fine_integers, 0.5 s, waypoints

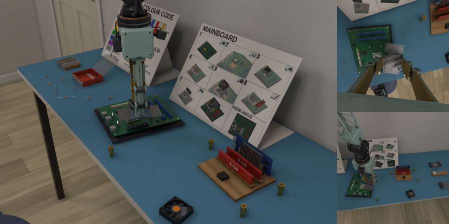R 557 -347 122, 0 -1 -100, -42 -91 1, 67. Camera 75 -1125 632, 52 68 -51, 79 -61 0
55730,-34658,12183,30594,-6775,-49,6679

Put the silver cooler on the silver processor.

57336,-28020,11905,31280,-3307,-20,5731
